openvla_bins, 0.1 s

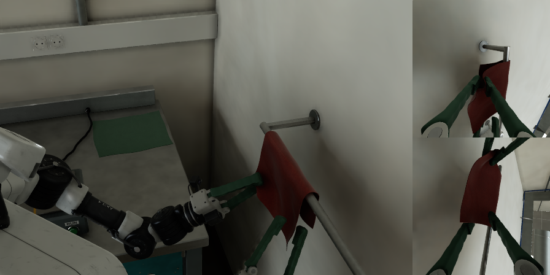R 172 187 968, 45 -89 10, -86 -46 -21, 36. L 124 104 1108, 86 -46 -21, -43 -45 -78, 6. Camera 1878, 2 -80 -59

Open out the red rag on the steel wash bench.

128 128 128 128 128 128 80 128 128 128 128 128 128 10
